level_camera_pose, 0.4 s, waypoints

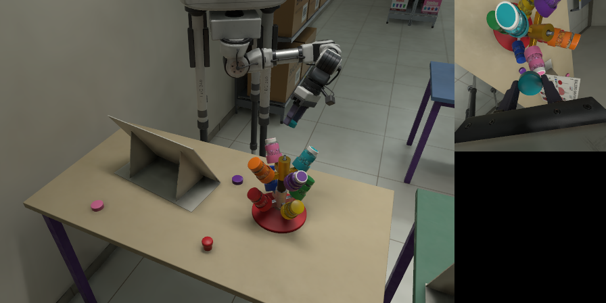R 208 607 995, -47 86 -17, -58 -45 -68, 45. Base. Camera 926, -1 59 81, 100 2 0
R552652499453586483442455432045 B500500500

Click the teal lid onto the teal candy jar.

R573655484447582481450451429035
